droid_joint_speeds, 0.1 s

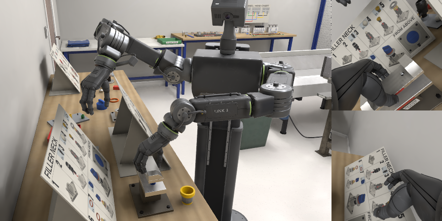R joints -20 121 32 106 89 -68 58, 518 -370 302, 0 0 -100, 93 -38 0, 55, tips 13 6 105, 20 73 105, 5 73 105, -8 34 55, -18 33 50. L joints 91 -6 -94 66 84 -50 14, 526 -215 125, 0 -1 -100, -47 88 -1, 42, tips 13 -11 105, 18 -65 106, 4 -65 106, -11 -65 102, -23 -61 92. Torso joints 733. Base. Camera 1243 -27 618, -91 -17 -39, -19 98 1

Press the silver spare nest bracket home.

[-0.01, 0.00, 0.00, -0.01, 0.00, 0.01, 0.00, 0.03, 0.000, -0.018, 0.000, -0.005, 0.022, 0.001, 0.000, 0.021, 0.000, 0.000, 0.000, 0.000, 0.000, 0.000, 0.000, 0.00, -0.01, 0.00, -0.02, 0.01, 0.00, -0.01, 0.45, 0.000, 0.009, 0.000, 0.001, -0.010, 0.001, 0.000, 0.000, 0.000, 0.000, 0.000, 0.000, 0.000, -0.011, 0.000, 0.000, 0.000, 0.000, 0.00]
